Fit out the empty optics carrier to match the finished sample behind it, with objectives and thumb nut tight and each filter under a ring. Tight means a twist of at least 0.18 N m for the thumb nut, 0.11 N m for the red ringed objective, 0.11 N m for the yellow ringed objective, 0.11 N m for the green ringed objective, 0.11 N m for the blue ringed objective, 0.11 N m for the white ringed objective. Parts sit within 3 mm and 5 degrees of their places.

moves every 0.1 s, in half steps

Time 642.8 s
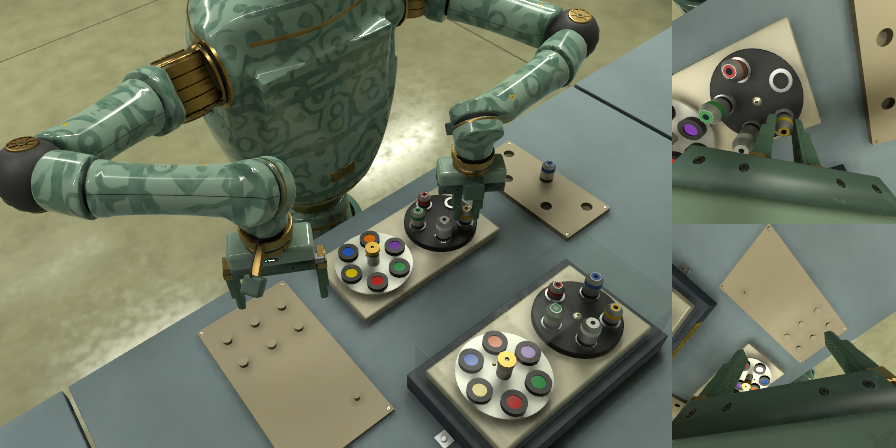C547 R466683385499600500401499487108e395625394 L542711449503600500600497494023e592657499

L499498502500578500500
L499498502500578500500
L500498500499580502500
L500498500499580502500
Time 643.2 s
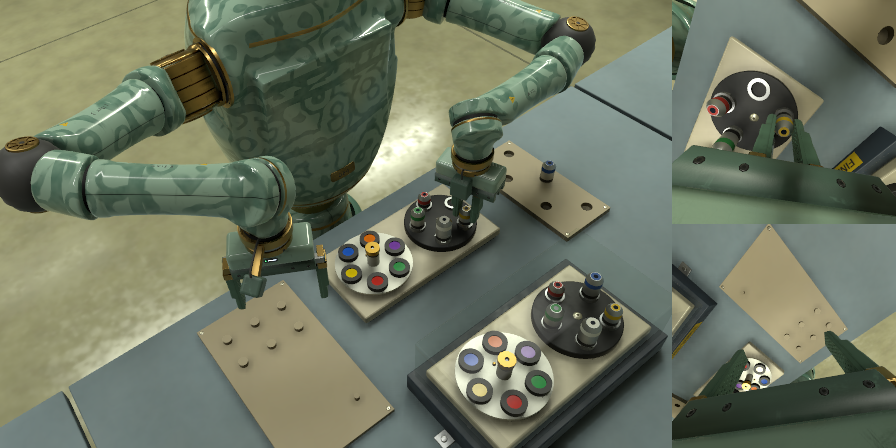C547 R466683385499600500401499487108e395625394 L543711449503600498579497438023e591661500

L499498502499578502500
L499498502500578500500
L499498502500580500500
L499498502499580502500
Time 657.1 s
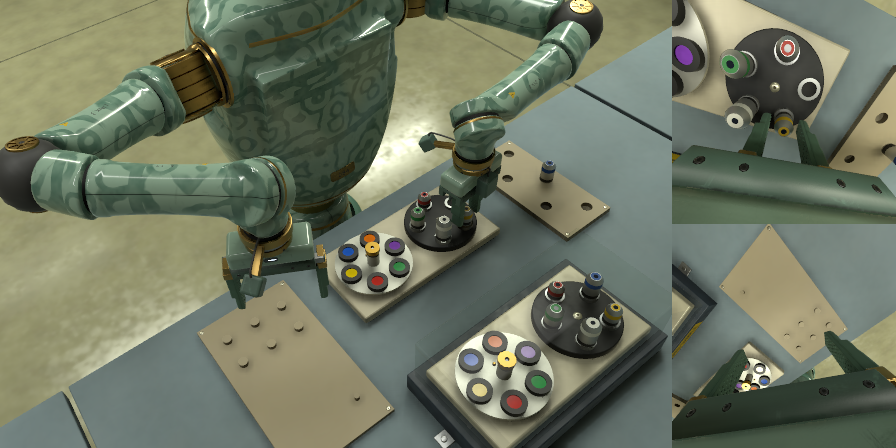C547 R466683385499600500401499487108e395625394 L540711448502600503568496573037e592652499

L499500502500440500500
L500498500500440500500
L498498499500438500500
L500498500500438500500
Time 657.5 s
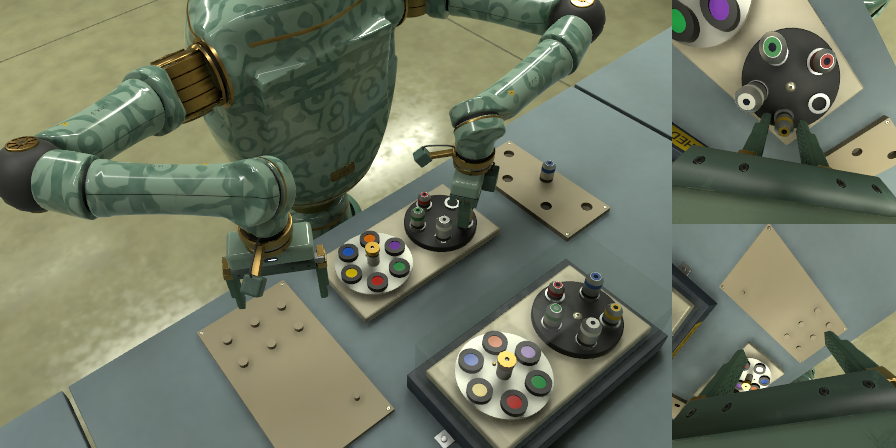C547 R466683385499600500401499487108e395625394 L540711447501600503528497596037e592649499

L499500502502440501500
L500500500500440500500
L500500500500454500500
L499498502500478500500
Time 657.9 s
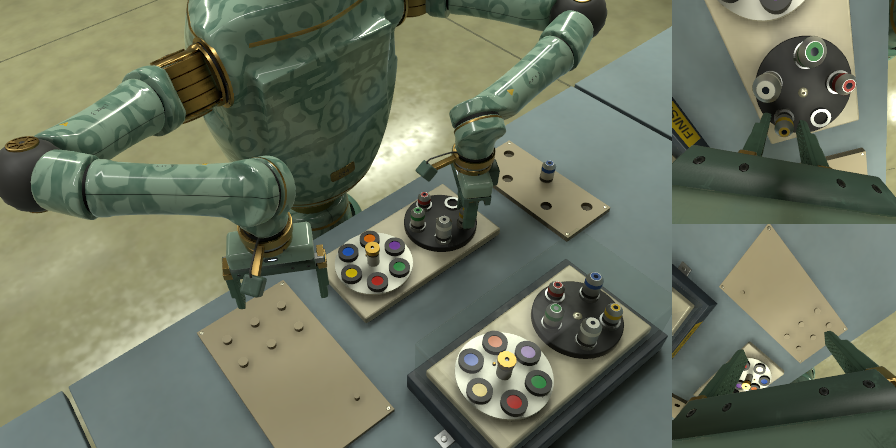C547 R466683385499600500401499487108e395625394 L540711446499600504491496599037e592646498

hold
hold
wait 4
L500500500500500500493
hold
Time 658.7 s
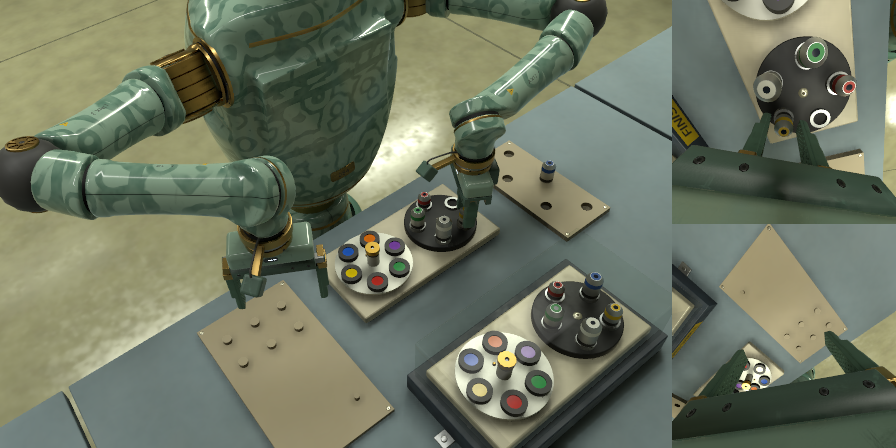C547 R466683385499600500401499487108e395625394 L540711446499600504490496599030e592646498

L500498500500500500493
hold
L500498500500500500493
hold
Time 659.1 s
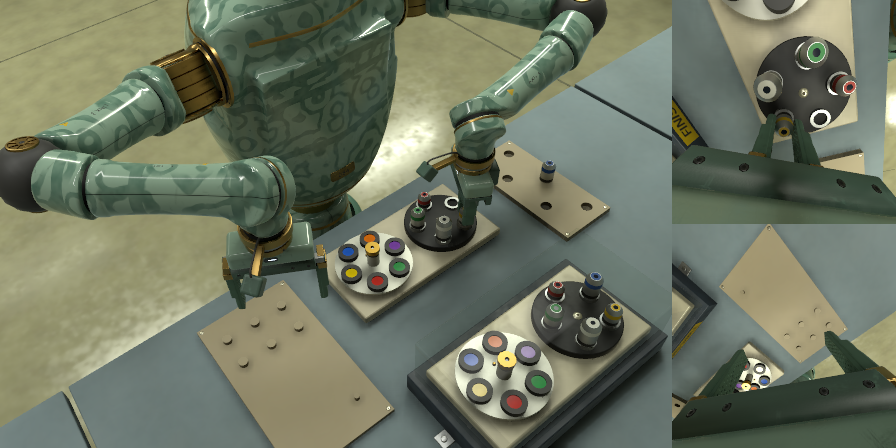C547 R466683385499600500401499487108e395625394 L540711446499600504490496599023e592646498

hold
hold
hold
hold
hold
hold
hold
hold
L499498502
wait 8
L499498502500518500500
L499498502500550500500
L499498502500572500500
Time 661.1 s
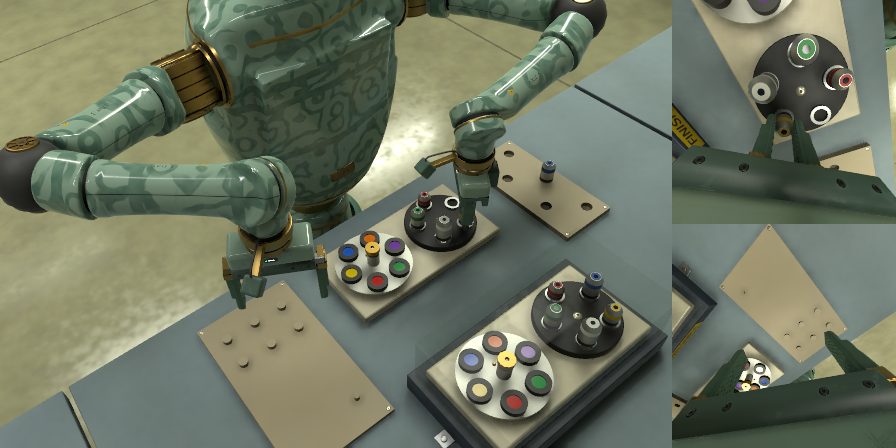C547 R466683385499600500401499487108e395625394 L540711446500600504507496600023e592647498

L499498502500578500500
L499498502500578500500
L499498502500578500500
L499498502500578500500
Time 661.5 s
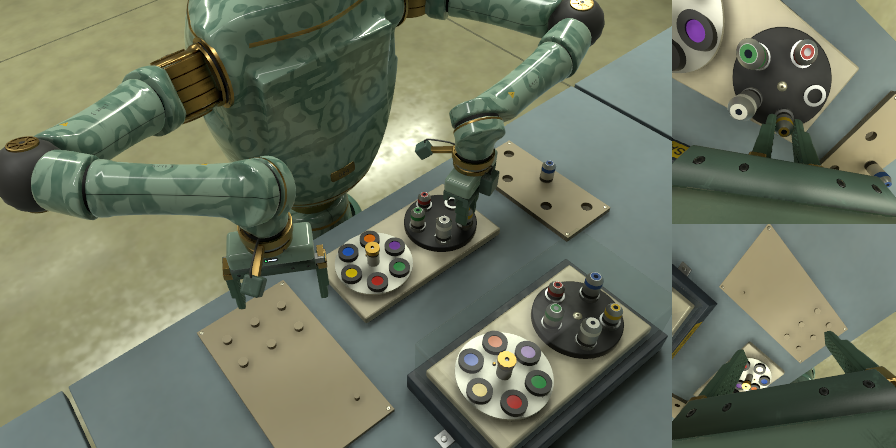C547 R466683385499600500401499487108e395625394 L540711448502600503562496579023e592651499

L499498502500580500500
L499498502500580500500
L499498502500578500500
L499498502500578500500
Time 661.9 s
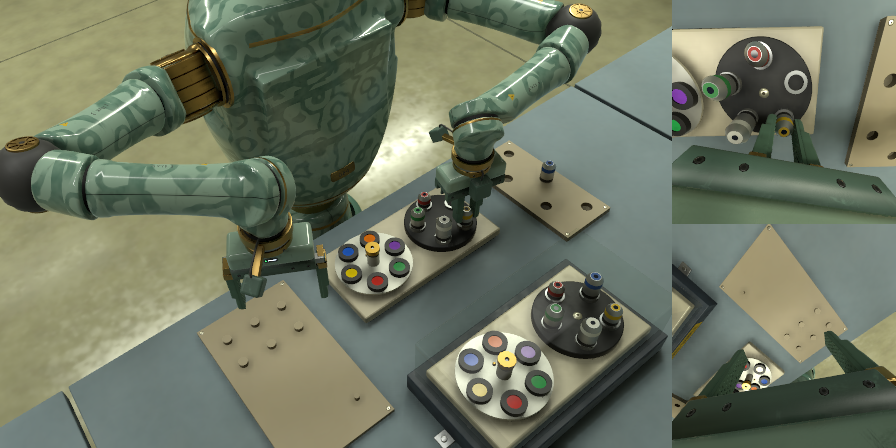C547 R466683385499600500401499487108e395625394 L541711449504600502595496530023e592654499

L499498502500580500500
L499498502499580502500
L499498502500578500500
L500498500500578500500
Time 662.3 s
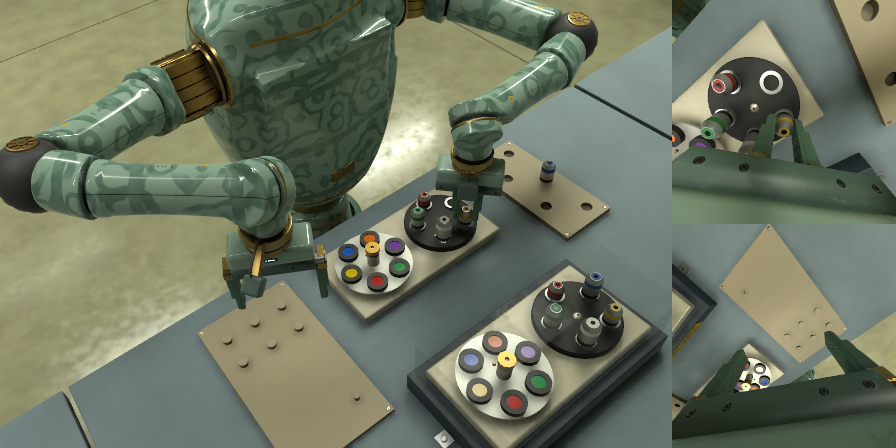C547 R466683385499600500401499487108e395625394 L542711449504600500596496471023e591658499

L500498500499578502500
L500498500499578502500
L500498500500578500500
L500498500500580500500
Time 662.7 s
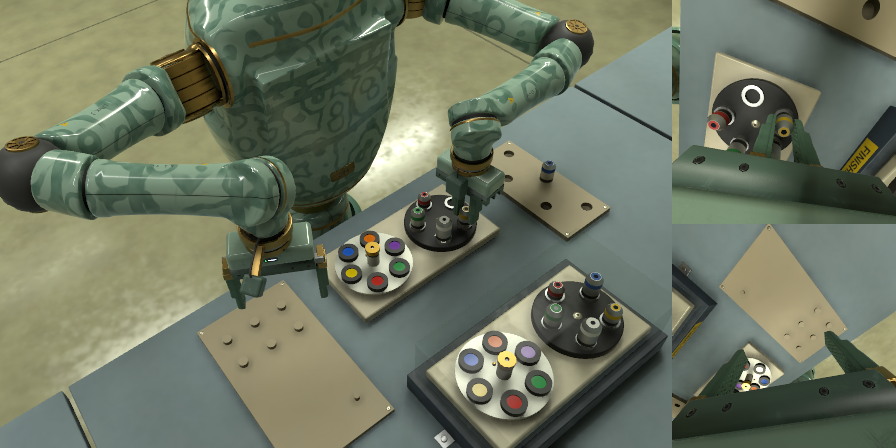C547 R466683385499600500401499487108e395625394 L544711449503600497563496423023e591662500

L500498500500580500500
L499498502500578500500
L499498502500560500500
L500498500500530500500
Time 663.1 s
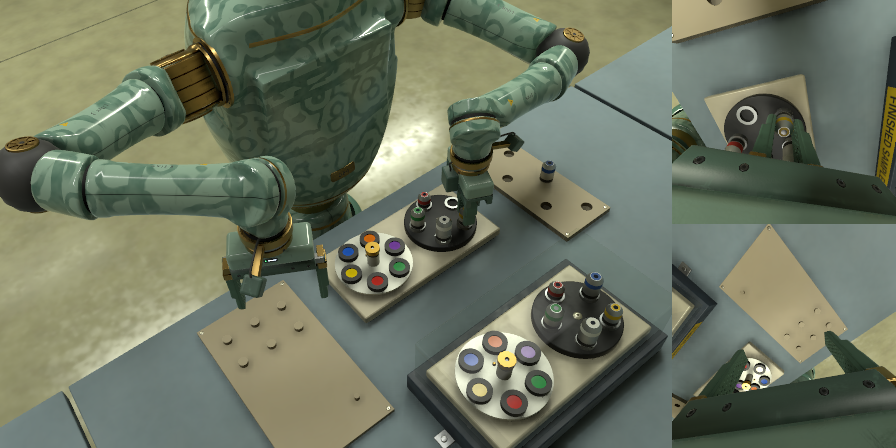C547 R466683385499600500401499487108e395625394 L545711448501600496514496401023e590667500

hold
hold
hold
L500500500500500500515
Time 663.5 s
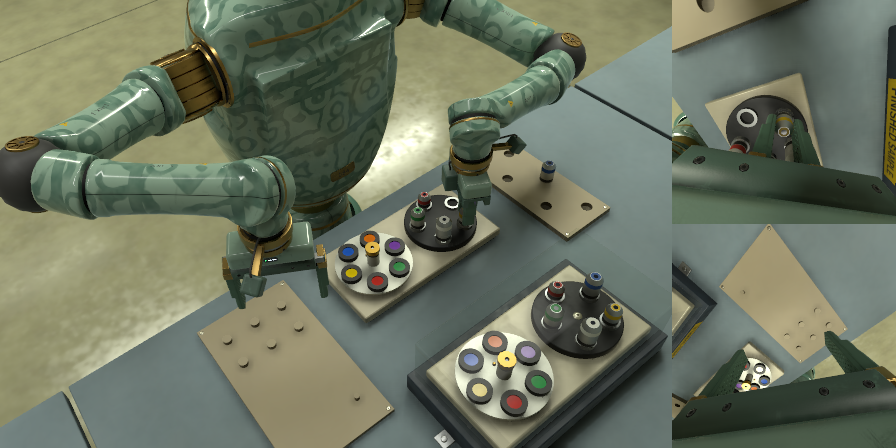C547 R466683385499600500401499487108e395625394 L545711448501600496510496401023e589669500

L500500500500500500513
hold
L499498502
hold
hold
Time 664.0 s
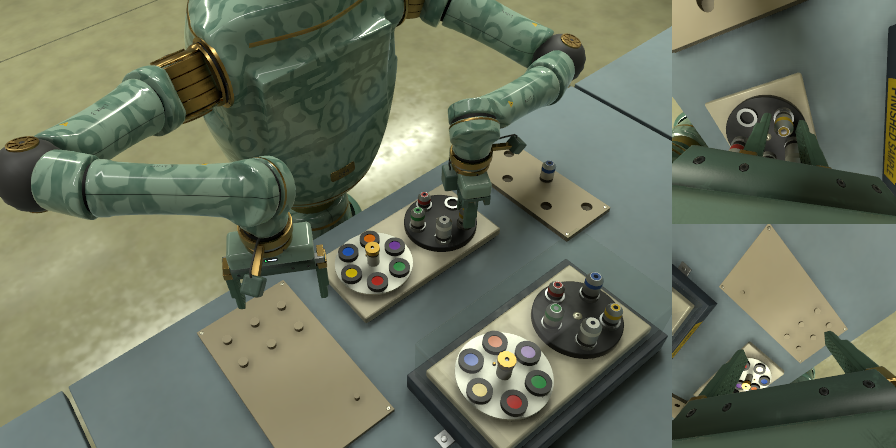C547 R466683385499600500401499487108e395625394 L545711448501600496510496401036e589669500

hold
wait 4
L500500500500486500500
L500500500500462500500
L499498502500444500500
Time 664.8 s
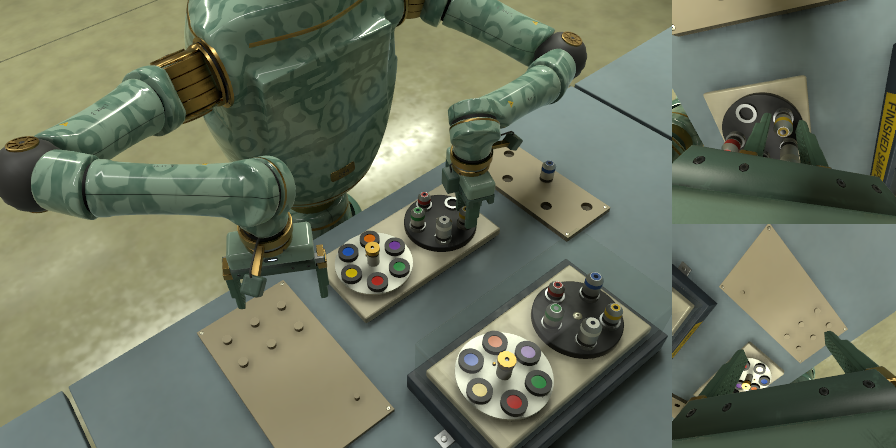C547 R466683385499600500401499487108e395625394 L545711448501600497529496404036e589668500

L499498502500438500500
L499498502500440500500
L501500503500440500500
L499500502500438500500
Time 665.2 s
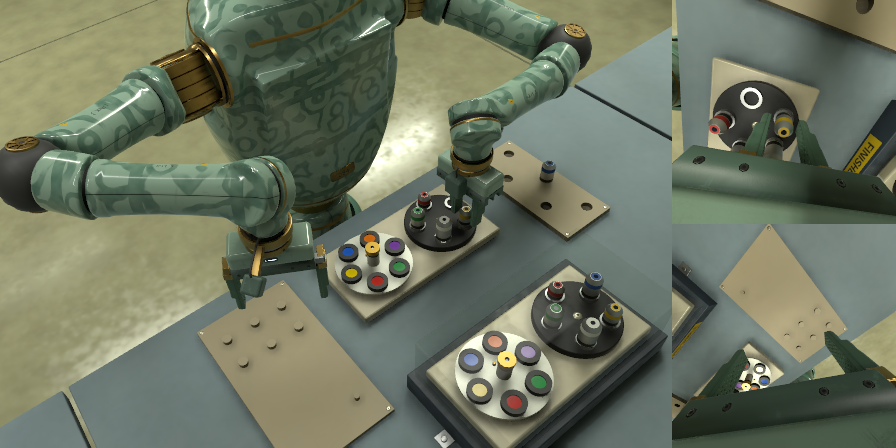C547 R466683385499600500401499487108e395625394 L544711449503600498569496427036e590664500

L499498502500438500500
L500498500500440500500
L500500500500440500500
L499500502500440500500
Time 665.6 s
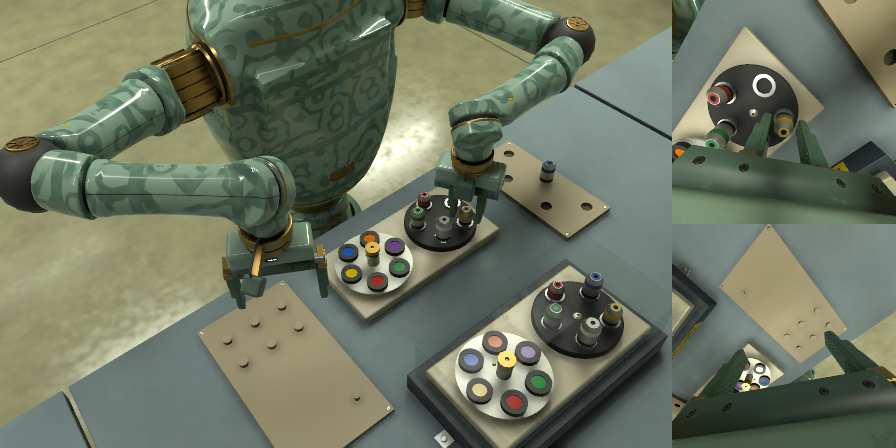C547 R466683385499600500401499487108e395625394 L543711449504600500594496466036e591661499

L499498502500440500500
L499498502500438500500
L500498500500438500500
L500500500500440500500
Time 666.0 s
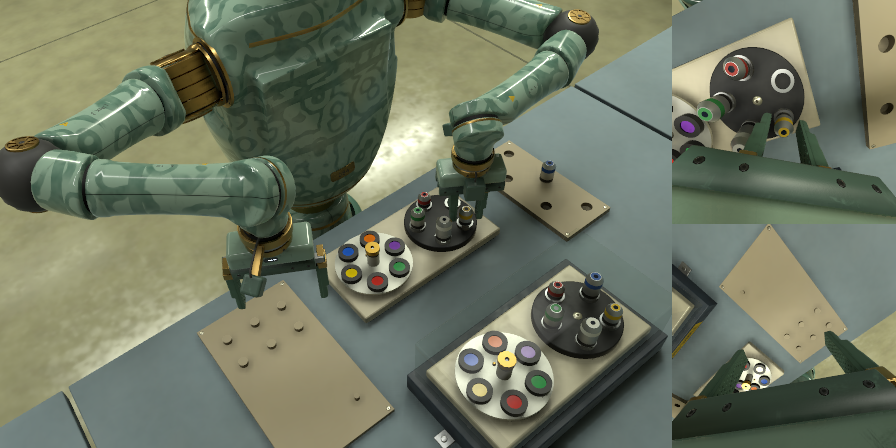C547 R466683385499600500401499487108e395625394 L541711449503600501599497512036e592657499

L500498500500440500500
L499498502500438500500
L499498502500438500500
L499500502500440500500
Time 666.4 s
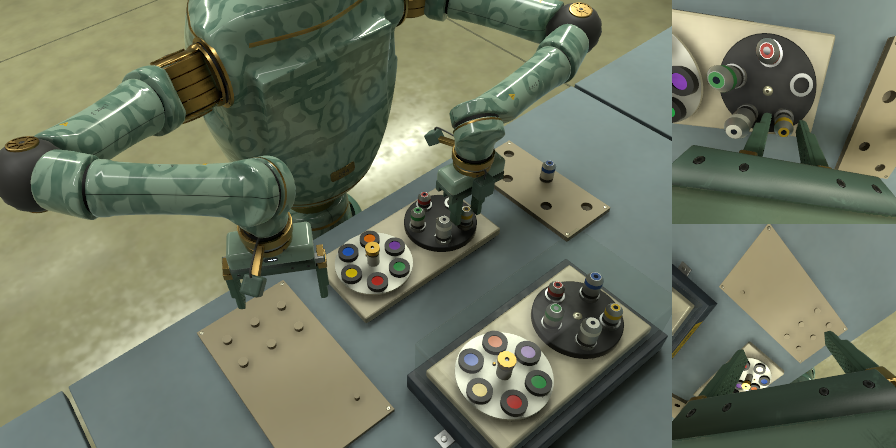C547 R466683385499600500401499487108e395625394 L540711449502600503583496555036e592654499

L500498500500440500500
L500500500500440500500
L500500500500438500500
L499498502500438500500
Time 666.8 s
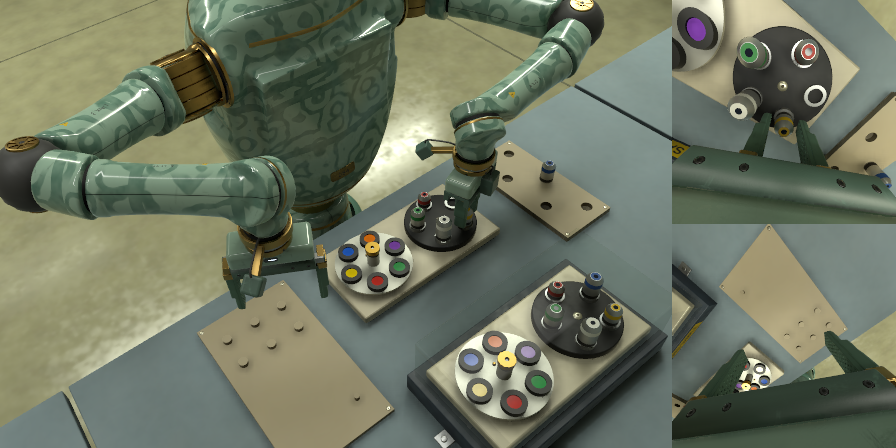C547 R466683385499600500401499487108e395625394 L540711447501600503550497587036e592651499

L497498501500440500500
L500498500500440500500
L500500500502440501500
L500500500502440501500
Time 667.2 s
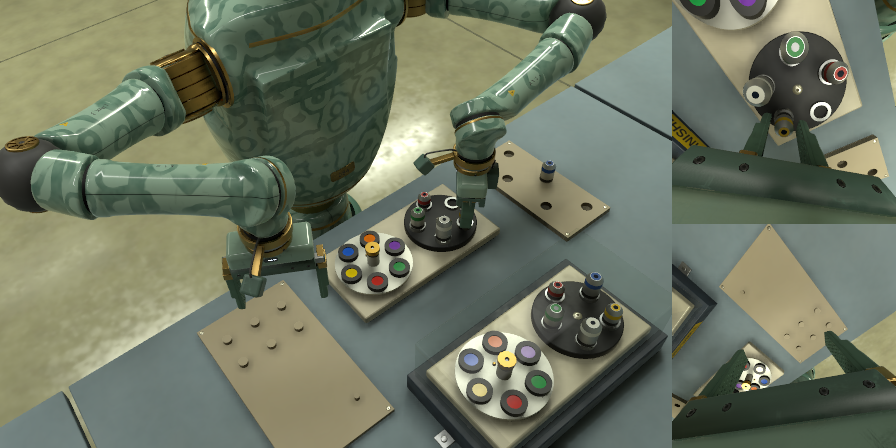C547 R466683385499600500401499487108e395625394 L540711446499600504506496600036e592647499

L500498500500452500500
hold
L501500503501494498500
L501500503
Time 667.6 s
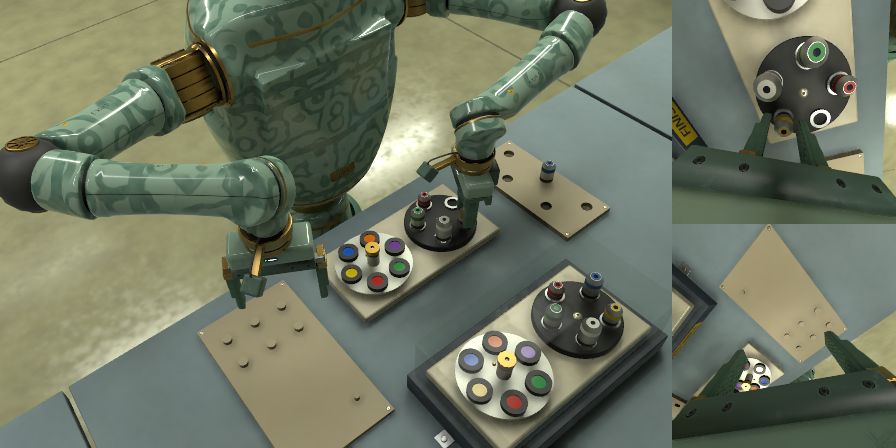C547 R466683385499600500401499487108e395625394 L540711446499600504489496599036e592646498

hold
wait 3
L498500499499502502493
hold
L499498502500500500500
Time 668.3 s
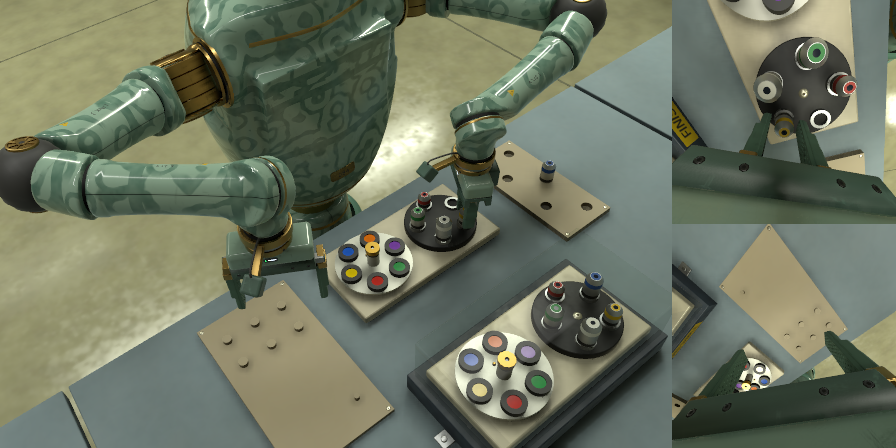C547 R466683385499600500401499487108e395625394 L540711446498600504490496599036e592646498

L501498503500500500504
L500500500500500500504
L500500500500500500504
L499498502500500500504
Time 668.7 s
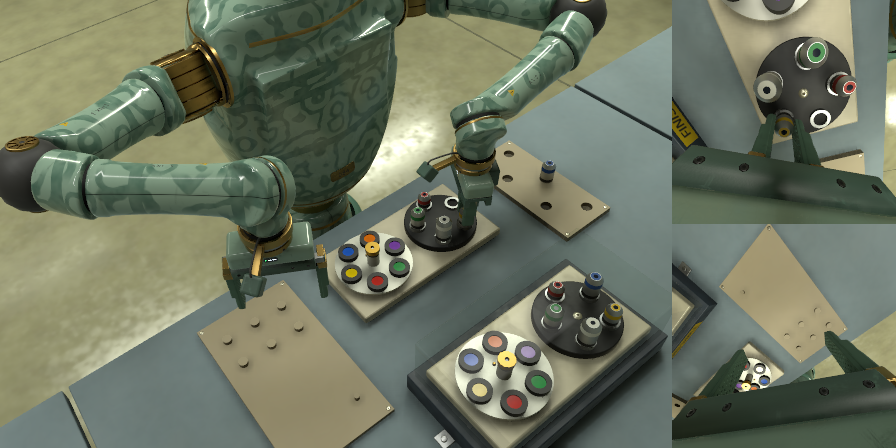C547 R466683385499600500401499487108e395625394 L540711446498600504490496599024e592646498

L500498500500500500504
hold
hold
L500498500500500500504
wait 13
L499498502
hold
hold
L499498502500518500500
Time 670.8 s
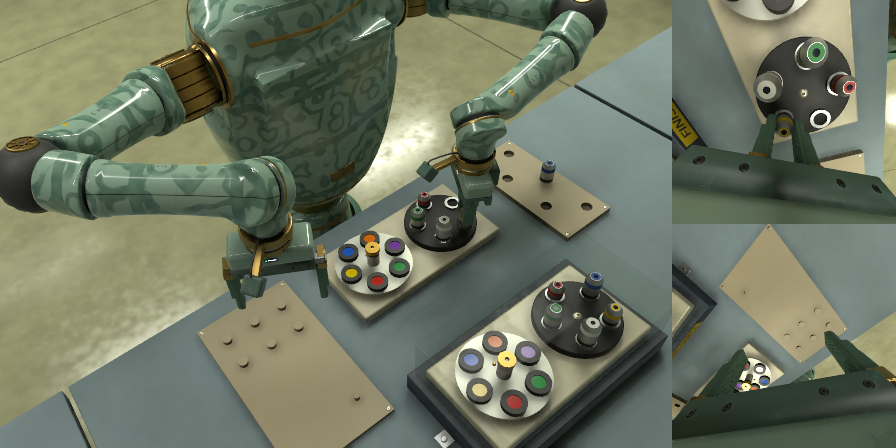C547 R466683385499600500401499487108e395625394 L540711446498600504490496599023e592646498

L499498502500550500500
L499498502500572500500
L499498502498578499500
L499498502498578499500
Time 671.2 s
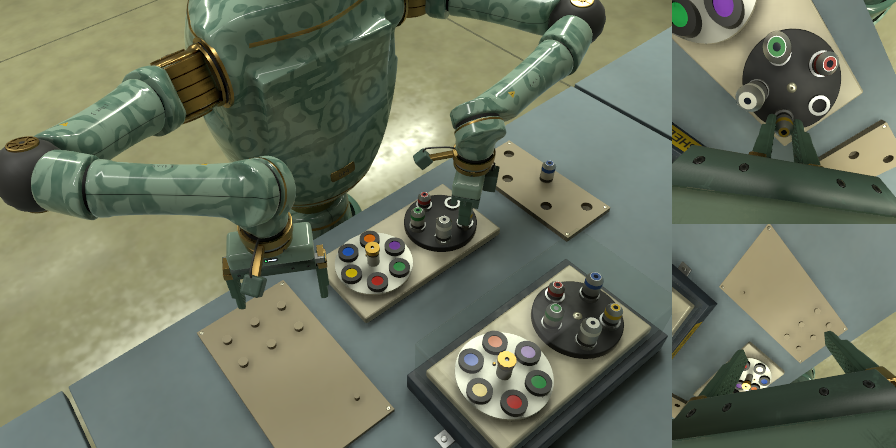C547 R466683385499600500401499487108e395625394 L540711447501600504536496593023e592649499

L499498502500578500500
L499498502500578500500
L499498502500578500500
L499498502500580500500
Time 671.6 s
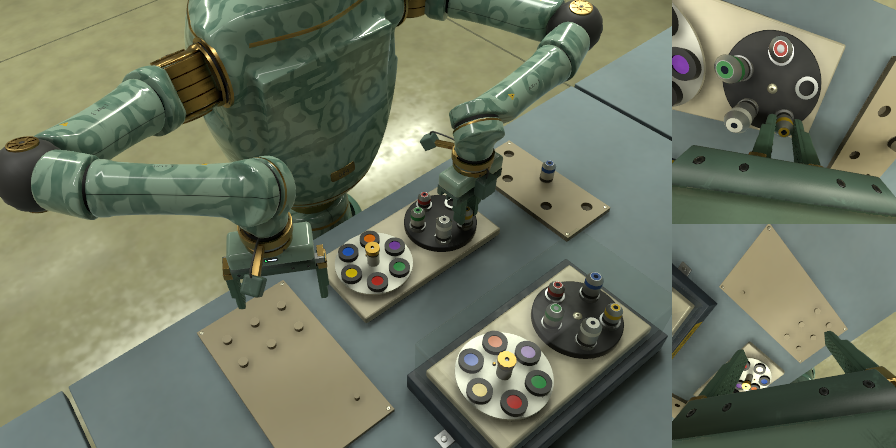C547 R466683385499600500401499487108e395625394 L540711449503600503582496557023e592653499

L499498502499580502500
L499498502499578502500
L499498502500578500500
L499498502500578500500
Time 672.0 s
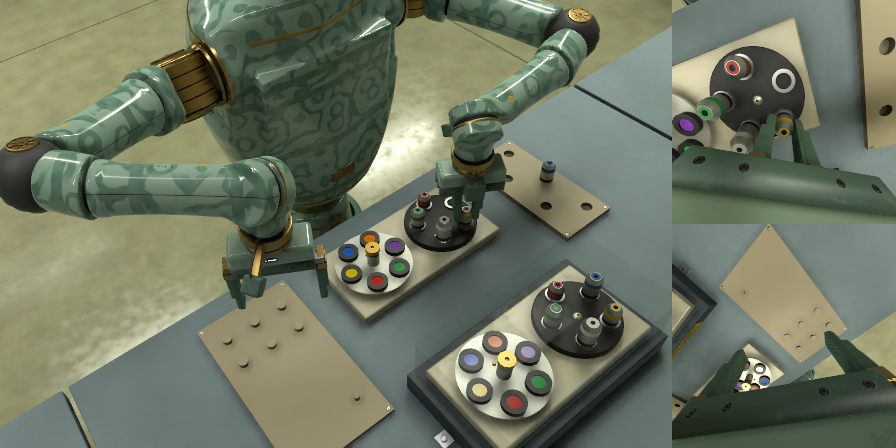C547 R466683385499600500401499487108e395625394 L542711449504600501600496500023e592656499

L500498500499578502500
L500498500500580500500
L500498500500580500500
L500498500499578502500
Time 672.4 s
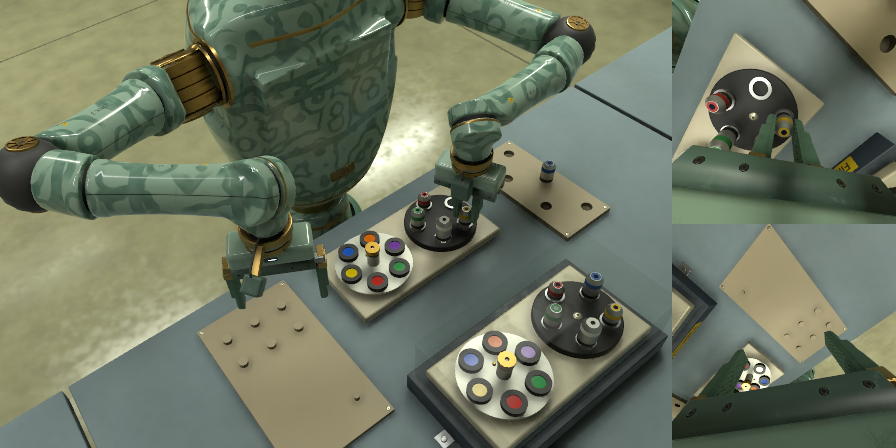C547 R466683385499600500401499487108e395625394 L543711449504600499583496444023e591661499

L500498500499578502500
L500498500500580500500
L500498500500580500500
L499498502500578500500
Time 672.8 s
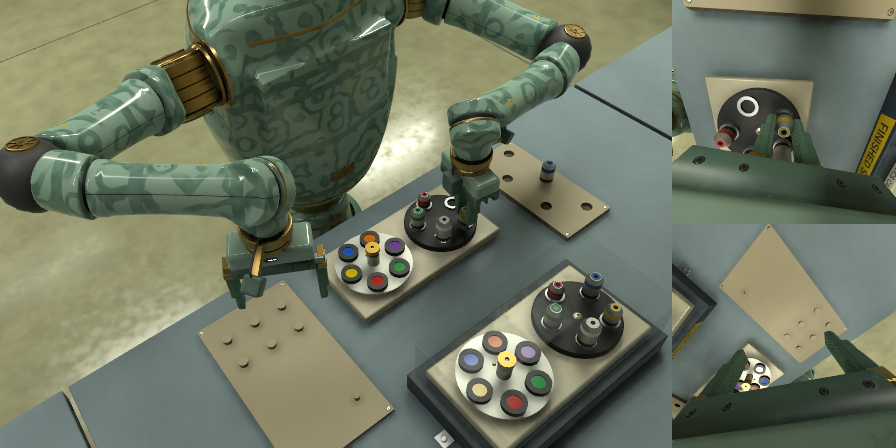C547 R466683385499600500401499487108e395625394 L545711448502600497537496407023e590665500

L499498502500560500500
L499498502500530500500
hold
hold
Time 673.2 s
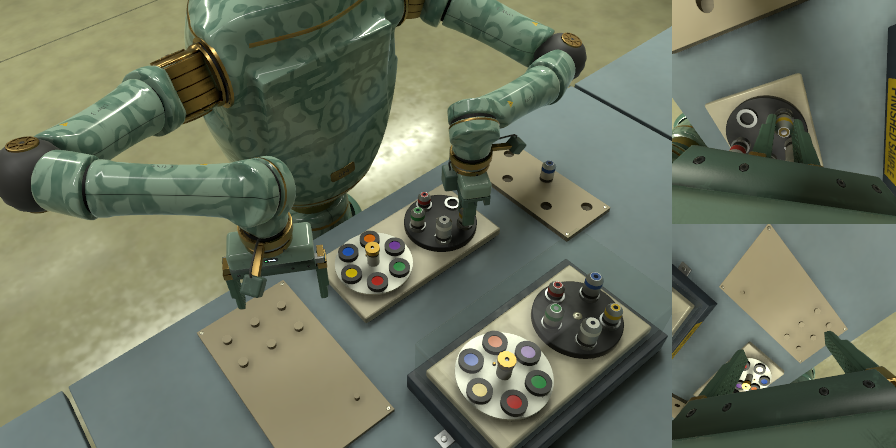C547 R466683385499600500401499487108e395625394 L545711448501600496510496401023e589669500

hold
L499498502500500500514
hold
hold
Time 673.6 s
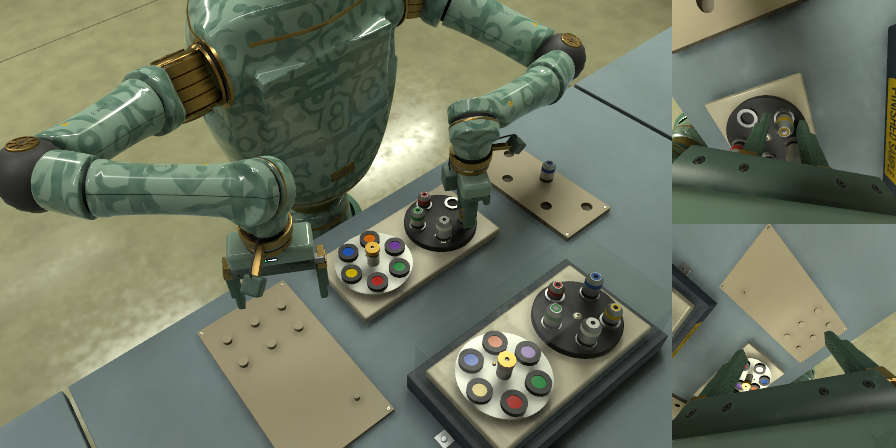C547 R466683385499600500401499487108e395625394 L545711448501600496509496401037e589669501

L500500500
hold
hold
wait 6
Le495516504
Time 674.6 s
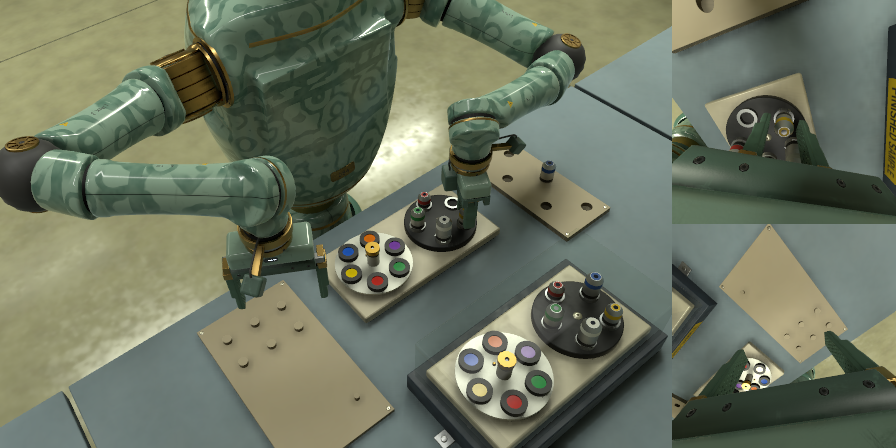C547 R466683385499600500401499487108e395625394 L545711448501600496510496401037e589669500

L499500502499500502500
L499500502501500503500e495518504
hold
hold
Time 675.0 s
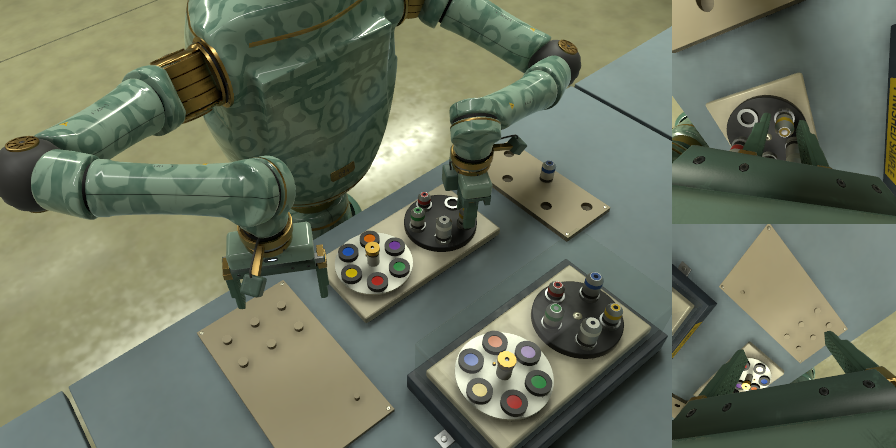C547 R466683385499600500401499487108e395625394 L545711448500600497510497401037e588673501

L499498502499500502500
L499500502
hold
hold
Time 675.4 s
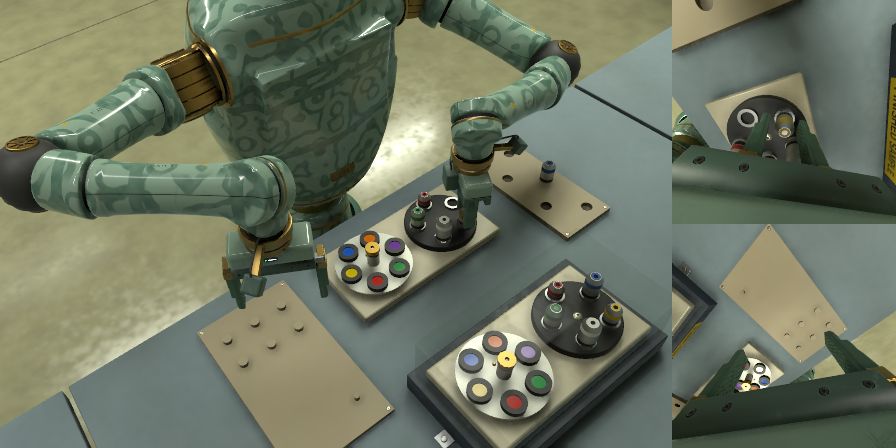C547 R466683385499600500401499487108e395625394 L545711448499600496510496401037e588673502

L500498500500496500500
L500498500500474500500
L500500500500450500500
L500500500500440500500
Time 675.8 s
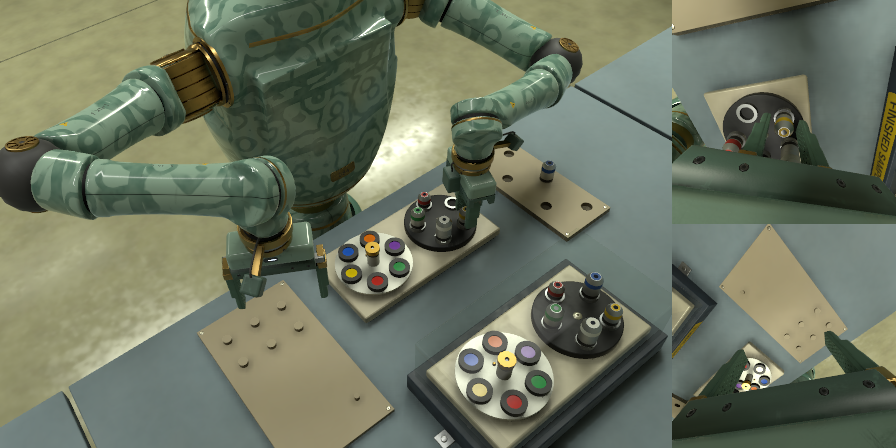C547 R466683385499600500401499487108e395625394 L545711448500600496528496404037e588672501

L499498502501440498500
L499498502500440500500
L499498502500438500500
L500498500500438500500
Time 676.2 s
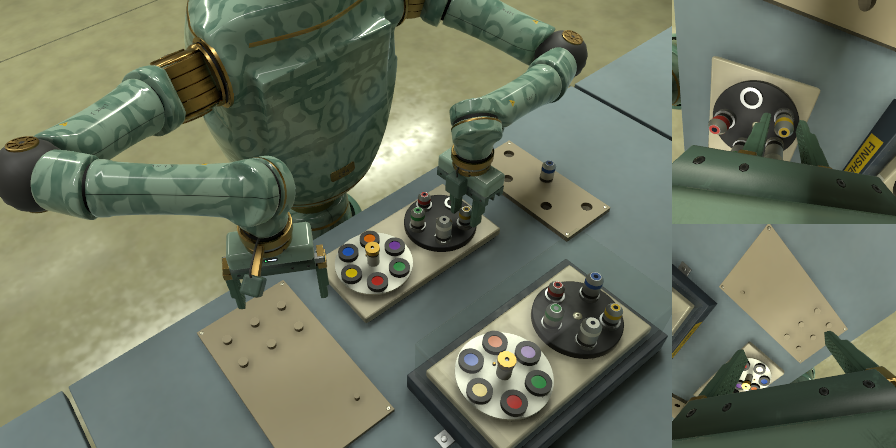C547 R466683385499600500401499487108e395625394 L544711449502600497568496427037e590667501

L500498500500440500500
L499500502500440500500
L500500500500438500500
L500500500500438500500
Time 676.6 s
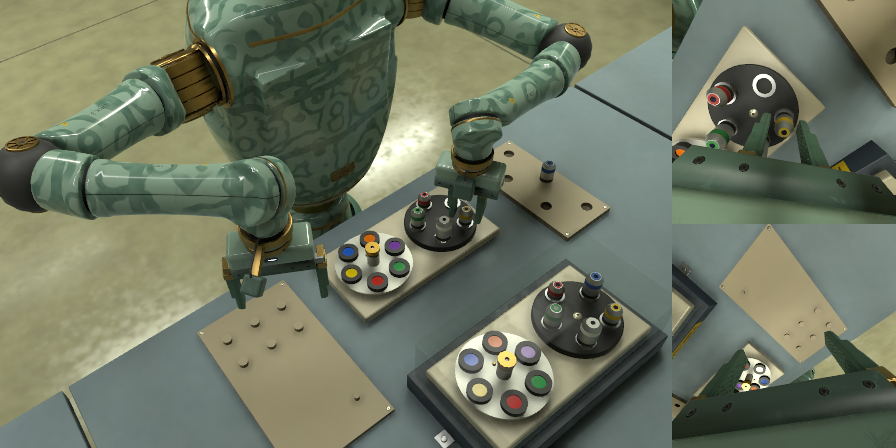C547 R466683385499600500401499487108e395625394 L543711449503600498594496466037e591664500

L499498502500440500500
L499498502500440500500
L500498500500438500500
L500498500500438500500
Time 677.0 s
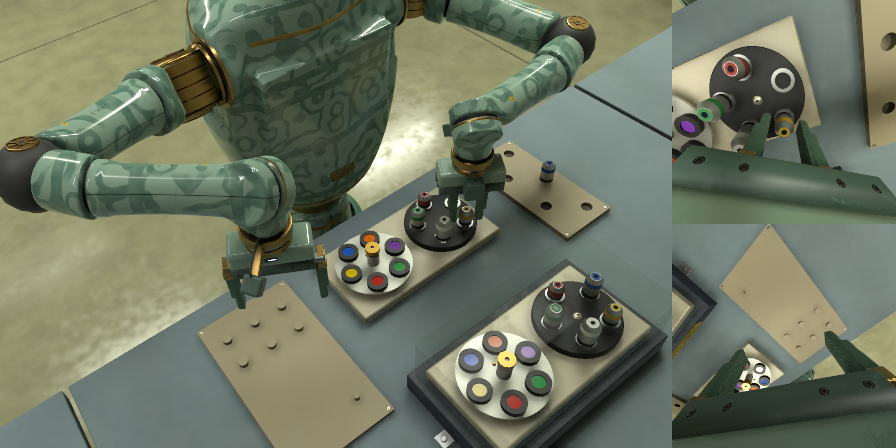C547 R466683385499600500401499487108e395625394 L541711449504600500599496512037e591660500

L499500502500440500500
L499500502500440500500
L499500502500440500500
L500498500500438500500
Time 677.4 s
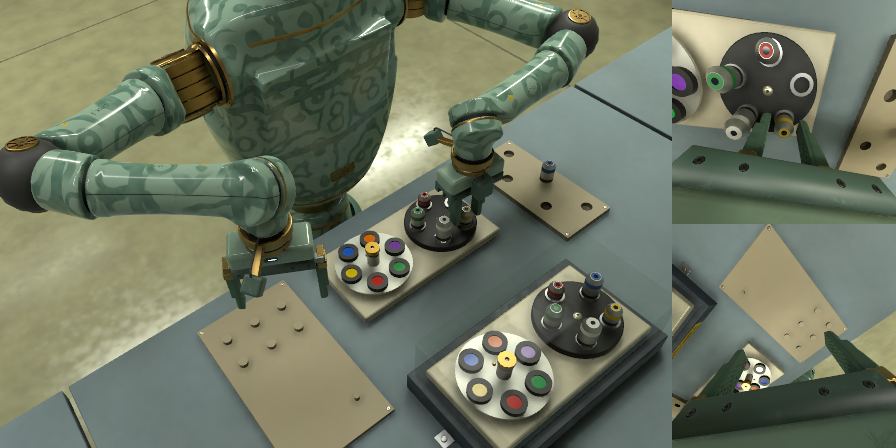C547 R466683385499600500401499487108e395625394 L540711449503600501584496555037e592657500

L500498500500438500500
L502498501500440500500
L501500503500440500500
L499498502500440500500
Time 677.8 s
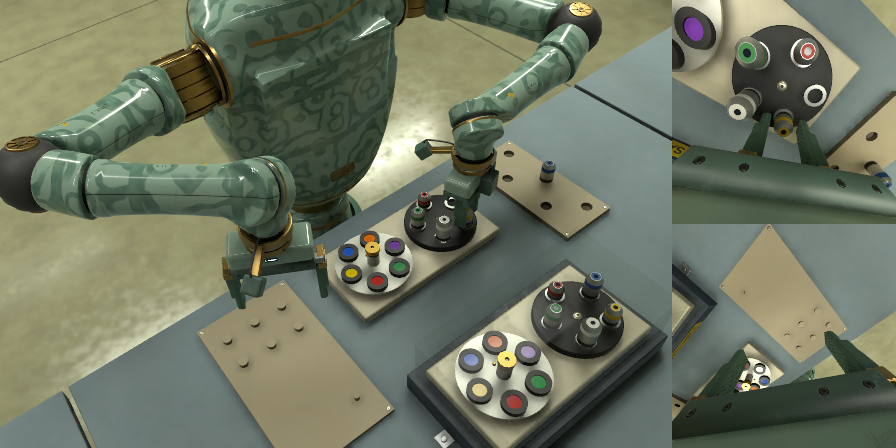C547 R466683385499600500401499487108e395625394 L540711448502600503550497586037e592653499

L500498500500440500500
L500498500500438500500
L500500500500438500500
L499500502502444501500
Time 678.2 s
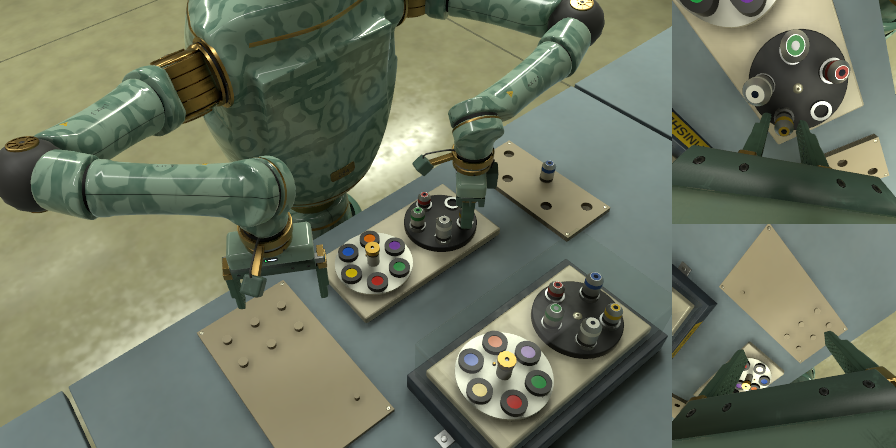C547 R466683385499600500401499487108e395625394 L540711446501600503506497600037e592650499

L499498502502466501500
L500498500500488500500
hold
L499500502
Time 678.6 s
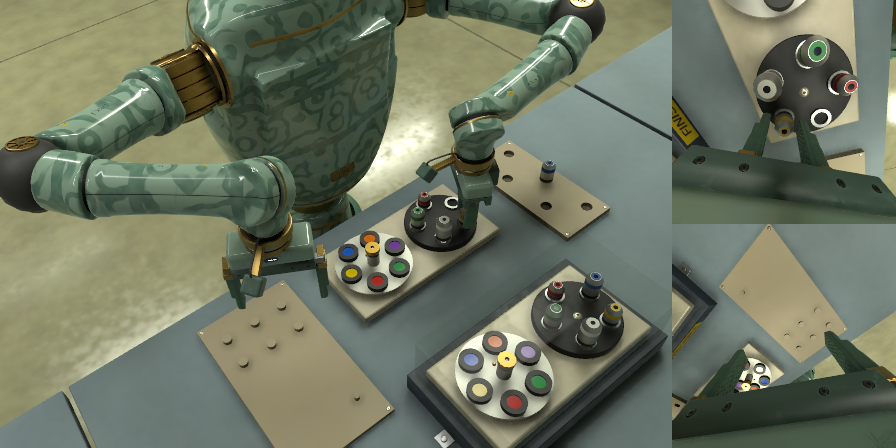C547 R466683385499600500401499487108e395625394 L540711446500600504490496599037e592649498

hold
hold
hold
L498498499500500500493
hold
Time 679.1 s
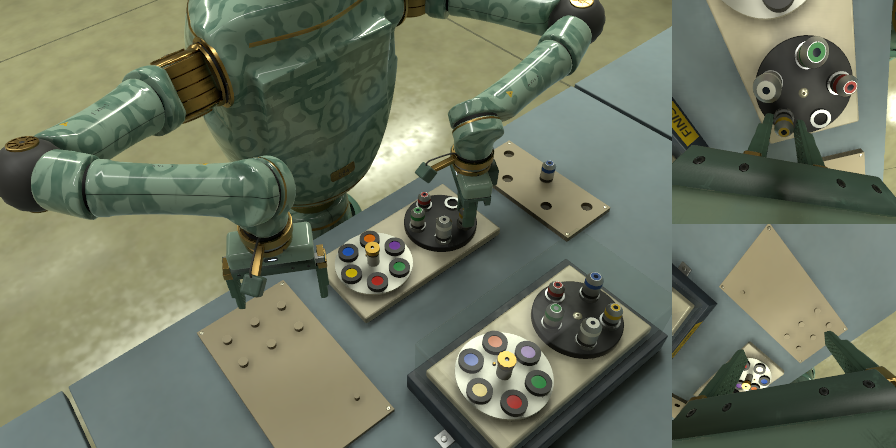C547 R466683385499600500401499487108e395625394 L540711446500600504490496599030e592649498

L500498500500500500493
hold
L500500500500500500493
hold
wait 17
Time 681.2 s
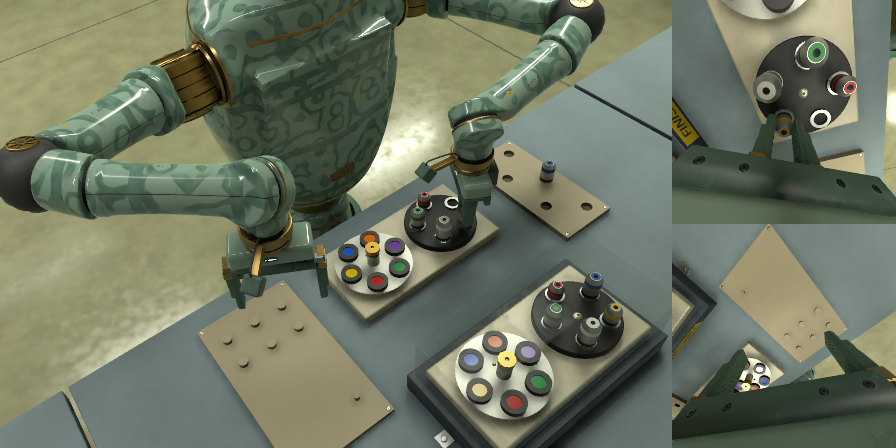C547 R466683385499600500401499487108e395625394 L540711446500600504490496599023e592649498

L499500502500518500500
L499500502500550500500
L499500502500572500500
L499500502500578500500
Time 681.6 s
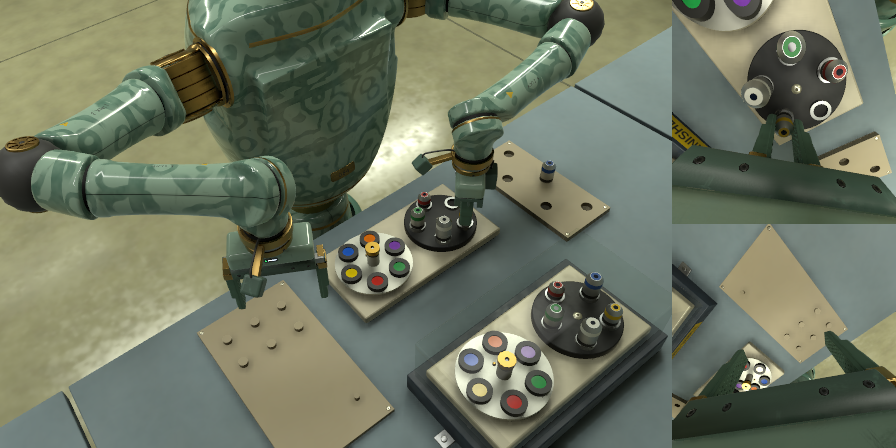C547 R466683385499600500401499487108e395625394 L540711447501600504522496597023e592651498

L501500503500578500500
L501498503500578500500
L501498503500578500500
L502498501500580500500
